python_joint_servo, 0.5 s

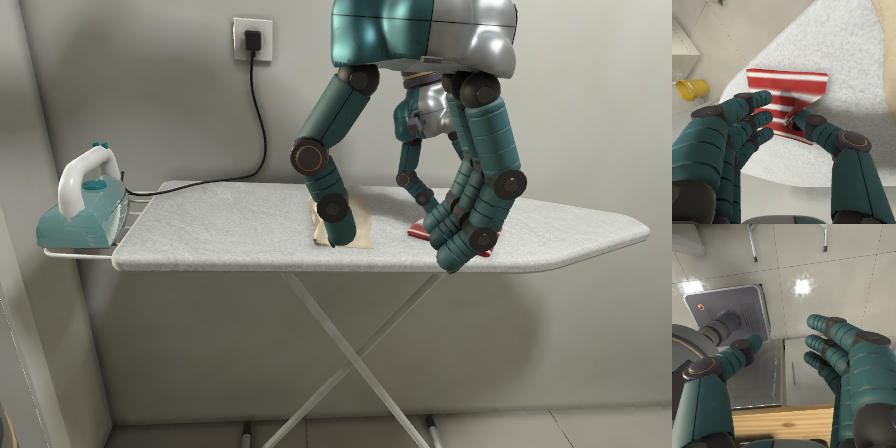R joints -60 50 -28 110 9 36 38, 503 182 1077, 1 0 -100, 99 -12 1, 75, tips 0 -53 232, 37 50 235, 0 50 235, -37 50 235. L joints 58 51 33 84 -37 35 -50, 722 570 940, 29 -20 -93, -78 52 -36, 37, tips 0 33 232, 37 -32 235, 0 -32 235, -37 -32 235. Torso joints 242. Camera 392 -201 1262, 12 89 -43, 99 -10 7
right.servo_j([-1.047, 0.878, -0.481, 1.919, 0.150, 0.630, 0.670])
right.gripper.move(0.075)
right.move_thumb(0.000, -0.053, 0.232)
right.move_index(0.037, 0.050, 0.235)
right.move_middle(0.000, 0.050, 0.235)
right.move_ring(-0.037, 0.050, 0.235)
left.servo_j([1.021, 0.893, 0.582, 1.472, -0.638, 0.617, -0.866])
left.gripper.move(0.037)
left.move_thumb(0.000, 0.033, 0.232)
left.move_index(0.037, -0.032, 0.235)
left.move_middle(0.000, -0.032, 0.235)
left.move_ring(-0.037, -0.032, 0.235)
torso.move(0.242)

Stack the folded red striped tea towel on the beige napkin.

right.move_ring(-0.037, 0.051, 0.235)
left.servo_j([1.049, 0.896, 0.587, 1.483, -0.635, 0.608, -0.891])
left.gripper.move(0.019)
left.move_thumb(0.000, 0.024, 0.232)
left.move_index(0.037, -0.023, 0.235)
left.move_middle(0.000, -0.023, 0.234)
left.move_ring(-0.037, -0.023, 0.235)
